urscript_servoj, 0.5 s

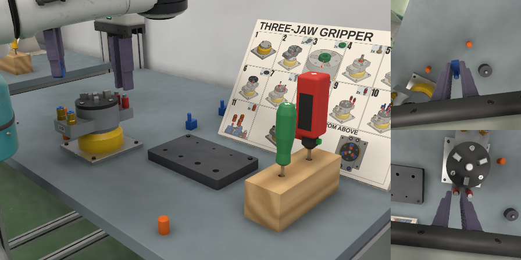R joints 92 -1 -84 85 92 -96 72, 398 82 145, 0 0 -100, -25 97 0, 20. L joints 89 79 -77 138 98 -98 23, 302 298 148, 2 1 -100, 59 81 2, 17. Torso joints 382. Base. Camera 53 -853 414, 46 81 -37, 86 -50 -3
servoj([1.6134, -0.0236, -1.4683, 1.4784, 1.6055, -1.6766, 1.2567]) # right
rq_move(216) # right
servoj([1.5547, 1.3759, -1.3438, 2.4021, 1.7065, -1.7113, 0.4034]) # left
rq_move(221) # left
set_torso([0.382])
set_base([0.000, 0.000, 0.0000])

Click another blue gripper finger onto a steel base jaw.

servoj([1.6264, -0.0296, -1.4579, 1.3164, 1.5698, -1.6739, 1.0628]) # right
rq_move(194) # right
servoj([1.5720, 1.2624, -1.3255, 2.4041, 1.7351, -1.7339, 0.4986]) # left
rq_move(255) # left
set_base([0.000, 0.000, 0.0001])
